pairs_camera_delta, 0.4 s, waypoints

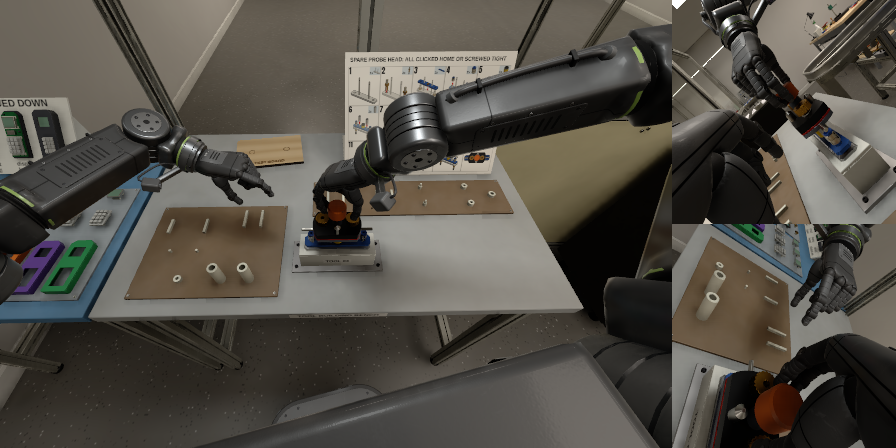R 6 -24 481, 3 60 80, -90 -32 28, 42, tips 12 12 105, 20 66 105, 5 66 105, -8 34 55, -18 33 48. L -165 -54 539, 42 58 69, -90 16 42, 46, tips 12 1 103, 13 -79 103, 5 -36 62, -8 -33 55, -18 -32 50. Base. Head -13 53. Camera 534, 0 -59 -80

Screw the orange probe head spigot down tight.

R: position x=-1 y=-3 z=+1 rotation rx=-1.2 ry=-34.3 rz=-43.8 grip=+1 thumb thumb_x=+0 thumb_y=+0 thumb_z=+0 index index_x=+0 index_y=+0 index_z=+0 middle middle_x=+0 middle_y=+0 middle_z=+0 ring ring_x=+0 ring_y=-1 ring_z=+0 little little_x=+1 little_y=+0 little_z=+2 | L: position x=+0 y=+0 z=+0 grip=-1 thumb thumb_x=+1 thumb_y=-1 thumb_z=+1 index index_x=+0 index_y=+1 index_z=+0 middle middle_x=+0 middle_y=+0 middle_z=+0 ring ring_x=+0 ring_y=+0 ring_z=-1 little little_x=+0 little_y=+0 little_z=+0 | base forward=+0 left=+0 turn_left=+0.0 | head pan=+0.1 tilt=-0.1
